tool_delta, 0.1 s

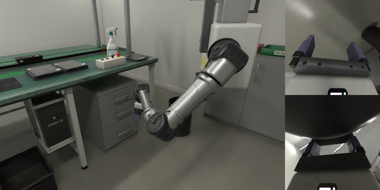R 510 537 1570, -100 -2 7, -7 0 -100, 75. L -21 569 952, -6 99 14, 37 -11 92, 94. Base. Camera 1156, -1 42 91, 100 2 0

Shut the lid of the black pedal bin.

R501500531500511500494 L500500500 B500500500
